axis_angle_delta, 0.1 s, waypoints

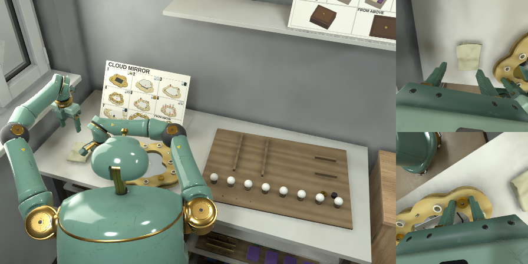R 524 112 50, 0 -1 -100, 61 79 0, 33. L 674 269 141, 0 -1 -100, -46 -89 0, 70. Base. Camera -585 -162 1163, 76 -7 -65, -7 -100 2

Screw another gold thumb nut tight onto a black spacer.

right position: 0.1 0.1 0.0; rotation: 0.01 -0.02 -1.00 0.6; gripper: 2.8
left position: 0.0 -0.1 0.0; rotation: -0.19 0.43 -0.88 0.2
base: 0.0 0.1 0.0
